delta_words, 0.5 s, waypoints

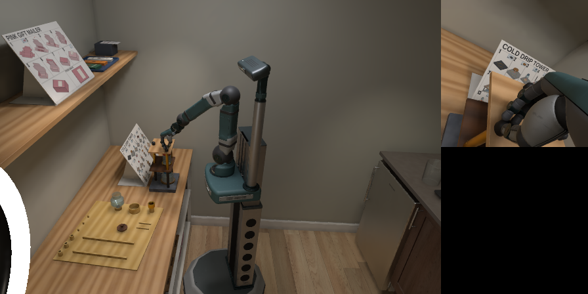R -285 932 1741, -1 100 1, -85 -1 53, 4, tips 15 40 122, 24 57 125, 6 60 126. Base. Camera 1252, 2 47 88, 100 -4 0

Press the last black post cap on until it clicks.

R up 9 near 1 tipright 1 open 11t501490502i501508500m500505498 B500500500
